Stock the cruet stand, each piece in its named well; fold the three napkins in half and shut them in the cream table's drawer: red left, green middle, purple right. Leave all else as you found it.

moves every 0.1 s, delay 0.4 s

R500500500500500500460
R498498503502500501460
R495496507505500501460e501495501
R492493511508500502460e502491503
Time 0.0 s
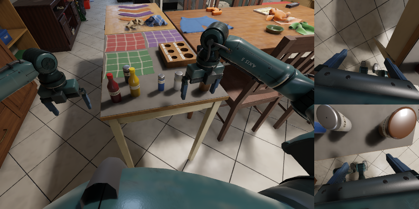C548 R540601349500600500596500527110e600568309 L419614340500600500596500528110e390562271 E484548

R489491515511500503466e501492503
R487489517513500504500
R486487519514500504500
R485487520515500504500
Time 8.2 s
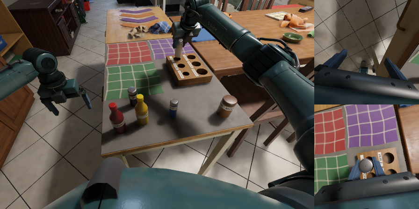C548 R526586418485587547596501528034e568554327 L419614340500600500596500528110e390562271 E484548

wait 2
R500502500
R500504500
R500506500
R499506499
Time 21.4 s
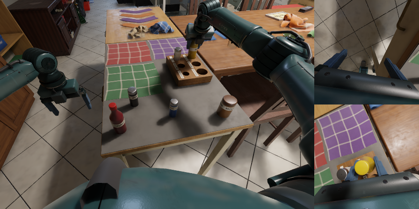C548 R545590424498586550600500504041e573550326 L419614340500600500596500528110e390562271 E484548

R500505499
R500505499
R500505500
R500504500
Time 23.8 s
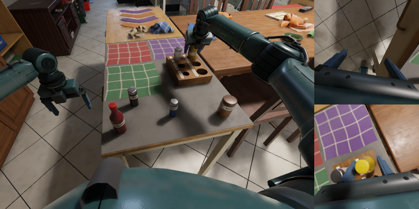C548 R545595423498586550600500504059e574552326 L419614340500600500596500528110e390562271 E484548

R475487460500492500500
R471492458500490500500
R470495458499490500500
R469495458499490500500
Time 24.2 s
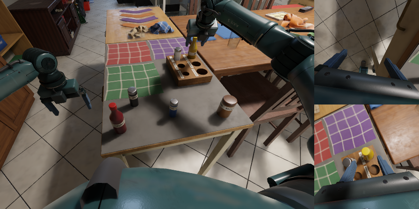C548 R543581414496586550600501506058e584548323 L419614340500600500596500528110e390562271 E484548

R468496458499490500500
R469497460499491501500
R466500461499491501500
R464504461499490500500
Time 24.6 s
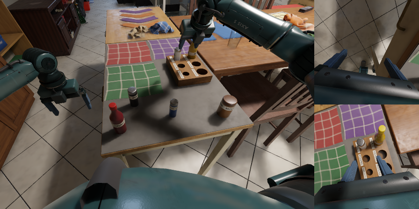C548 R532577396490586550598500519057e591548320 L419614340500600500596500528110e390562271 E484548

R463506462499490500500
R463506463500491500500
R463506463500491500500
R463507464499491500500
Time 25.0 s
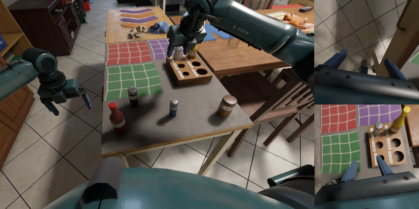C548 R518575378483586548595501533057e592548319 L419614340500600500596500528110e390562271 E484548

R463507464499491500500
R464507465500491500500
R468511470500493500500
R474516477500495500500
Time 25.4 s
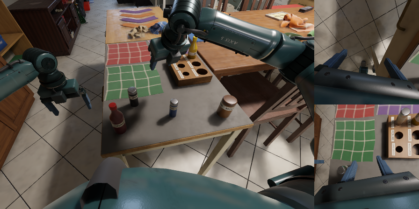C548 R502578361477586545589501545057e586550322 L419614340500600500596500528110e390562271 E484548

R482518488500497501500
R490517495
R496511499
hold
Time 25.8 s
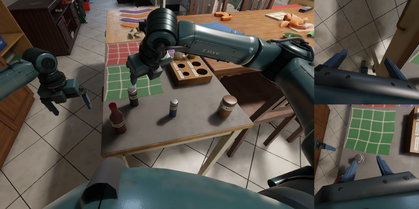C548 R486582346471587541583501556057e575552326 L419614340500600500596500528110e390562271 E484548

hold
hold
R499504502
R497509505500500499500
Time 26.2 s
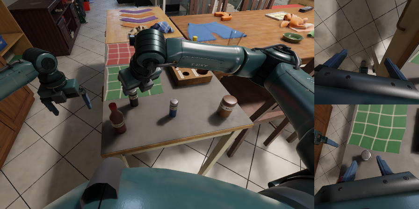C548 R481588343470586541581501558057e571555326 L419614340500600500596500528110e390562271 E484548

R495514507
R494517508
R494519509500499500500
R494519508
R495515507
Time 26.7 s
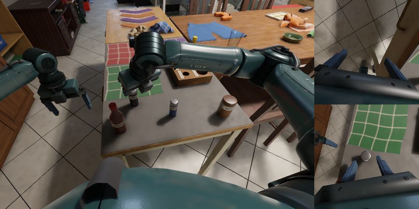C548 R480590344470586540581501558057e571556326 L419614340500600500596500528110e390562271 E484548

R497510505
R499504502
hold
hold
